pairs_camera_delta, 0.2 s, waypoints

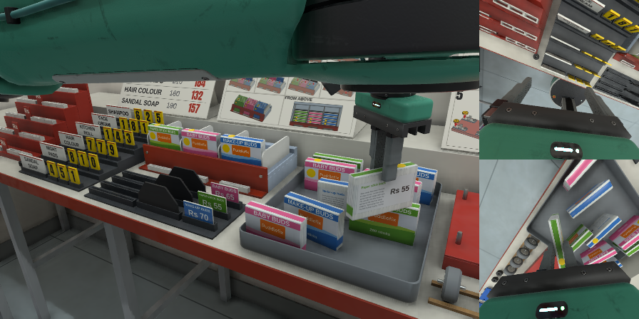R 224 16 560, 5 92 39, -31 -36 88, 18. L -577 -232 979, 5 93 37, 94 8 -32, 110. Base. Camera 1226, -5 -93 -38

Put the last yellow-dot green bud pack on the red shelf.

R: position x=-35 y=-46 z=+26 rotation rx=+0.1 ry=-10.2 rz=-3.5 grip=-4 | L: position x=+0 y=+0 z=+1 rotation rx=-0.1 ry=+0.0 rz=+0.0 | base forward=+0 left=+0 turn_left=+0.0
